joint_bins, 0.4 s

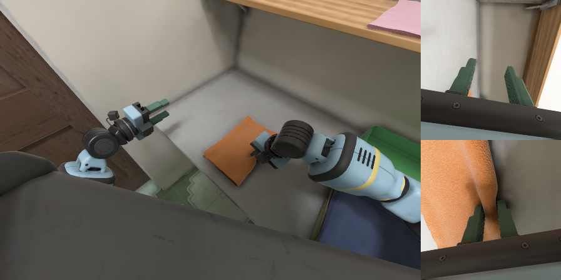R joints 83 33 -74 112 52 -81 -75, 483 -84 819, 26 19 -94, -48 -83 -30, 21. L joints 18 23 8 130 53 -42 -122, 508 259 954, 89 -44 -12, 2 -23 97, 46. Torso joints 413. Base. Head 14 55. Camera 179 17 1309, 56 14 -82, 24 -97 0

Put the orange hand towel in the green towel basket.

115 141 134 139 115 158 129 31 128 128 128 128 128 128 128 106 128 128 128 128 128 128
